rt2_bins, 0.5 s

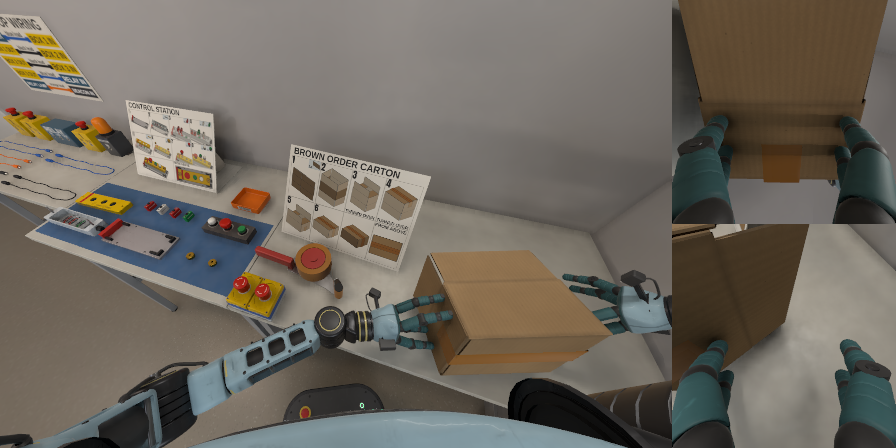R 262 -563 972, 46 41 -79, 67 -74 0, 112, tips 19 -66 131, 19 66 131, -19 66 131, -19 -66 131. L 252 -233 979, -7 -100 0, 19 -1 98, 112, tips 18 66 131, 19 -67 131, -19 -67 131, -19 67 131. Base. Head -6 50. Camera 128 -11 1486, 64 -7 -77, -10 -99 0

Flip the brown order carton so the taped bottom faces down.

0 128 127 128 128 128 128 0 128 128 128 128 128 128 128 128 128 128 128 128 127 127 128 122 55 129 24 128 128 128 128 128 128 128 128 128 128 128 128 128 128 128 128 128
